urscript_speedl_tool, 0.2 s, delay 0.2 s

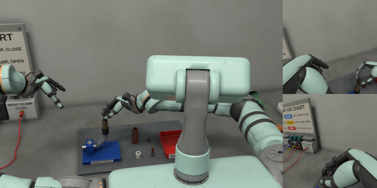R -116 616 856, -74 65 -19, -25 0 97, 5, tips 13 30 105, 20 48 106, 6 47 106. L -242 504 793, 66 74 10, 15 -1 -99, 61, tips 13 11 103, 13 -89 104, 5 -37 62. Base. Camera 805, 1 52 85, 100 -1 0

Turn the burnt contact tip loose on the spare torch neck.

speedl(in_tool([0.000, 0.001, -0.002, 0.49, -0.02, -0.41]), a=5) # right
rq_move(255) # right
set_thumb([0.006, 0.024, -0.028]) # right
set_index([-0.004, -0.014, -0.010]) # right
set_middle([-0.004, -0.013, -0.013]) # right
speedl(in_tool([0.000, 0.000, 0.000, 0.00, 0.00, 0.00]), a=5) # left
rq_move(63) # left
set_thumb([0.000, 0.000, 0.000]) # left
set_index([0.000, 0.000, 0.000]) # left
set_middle([0.000, 0.000, 0.000]) # left
set_base([0.000, 0.000, 0.00])
